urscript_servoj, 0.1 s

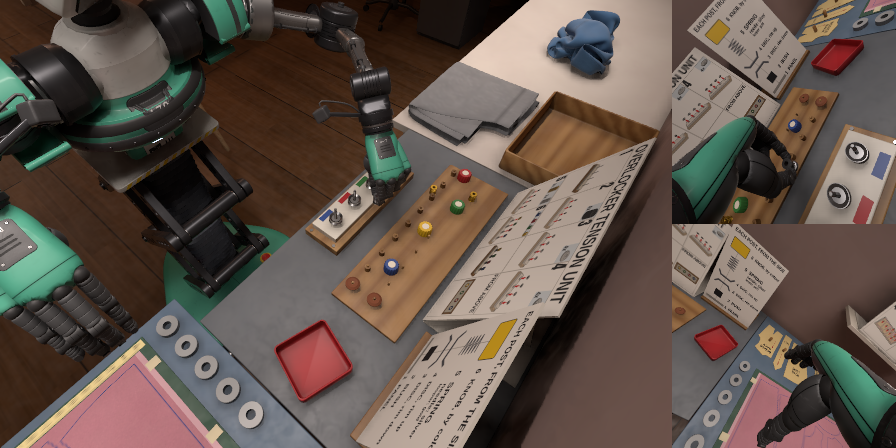R joints 88 75 -47 123 -100 93 -137, 452 -281 1122, 0 0 -100, 100 0 0, 96, tips 15 -12 123, 21 106 124, 4 106 125, -13 107 122, -28 104 102. L joints 53 61 -45 114 65 -65 12, 519 197 910, 1 0 -100, -85 53 -1, 3, tips 15 -33 124, 16 -58 125, 6 -45 63, -10 -42 56, -22 -41 51. Torso joints 228. Base. Camera 793 -237 1525, -39 43 -81, 76 65 -3
servoj([1.5441, 1.3134, -0.8209, 2.1431, -1.7528, 1.6303, -2.3911]) # right
rq_move(0) # right
set_thumb([0.015, -0.012, 0.123]) # right
set_index([0.021, 0.106, 0.124]) # right
set_middle([0.004, 0.106, 0.125]) # right
set_ring([-0.013, 0.107, 0.122]) # right
set_little([-0.028, 0.104, 0.102]) # right
servoj([0.9298, 1.0611, -0.7832, 1.9892, 1.1362, -1.1266, 0.2096]) # left
rq_move(246) # left
set_thumb([0.015, -0.033, 0.124]) # left
set_index([0.016, -0.058, 0.125]) # left
set_middle([0.006, -0.045, 0.063]) # left
set_ring([-0.010, -0.042, 0.056]) # left
set_little([-0.022, -0.041, 0.051]) # left
set_torso([0.228])
set_base([0.000, 0.000, 0.0000])

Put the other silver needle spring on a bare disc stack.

servoj([1.5442, 1.3134, -0.8211, 2.1435, -1.7537, 1.6308, -2.3913]) # right
servoj([0.8344, 1.2547, -0.7225, 2.1001, 1.1932, -1.0561, 0.2685]) # left
rq_move(255) # left
set_thumb([0.016, -0.043, 0.121]) # left
set_index([0.018, -0.050, 0.122]) # left
set_middle([0.006, -0.045, 0.062]) # left
set_ring([-0.010, -0.043, 0.056]) # left
set_little([-0.022, -0.042, 0.051]) # left
set_base([0.000, 0.000, -0.0001])
